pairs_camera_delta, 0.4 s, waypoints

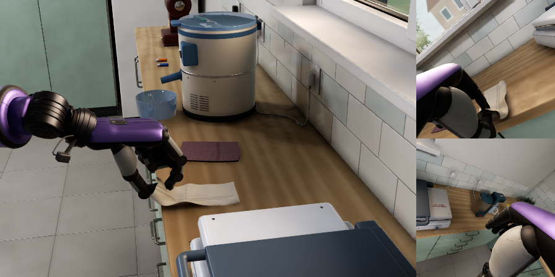R -266 52 471, 3 92 40, 81 21 -55, 168, tips 26 -19 216, 37 182 218, 7 183 219, -22 184 213, -49 181 180. L -100 122 1339, 40 80 45, -86 49 -11, 0, tips 29 -67 196, 32 -91 199, 11 -79 109, -18 -75 98, -39 -74 89. Camera 1556, -3 -92 -40

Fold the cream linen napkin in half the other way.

R: position x=+0 y=+0 z=+0 rotation rx=+0.0 ry=-0.1 rz=+0.2 | L: position x=+7 y=-5 z=-3 rotation rx=-3.9 ry=-10.7 rz=+12.0 thumb thumb_x=+2 thumb_y=-20 thumb_z=-9 index index_x=+4 index_y=+20 index_z=-12 middle middle_x=+0 middle_y=+0 middle_z=+1 ring ring_x=-1 ring_y=+0 ring_z=+0 little little_x=+1 little_y=+0 little_z=+0
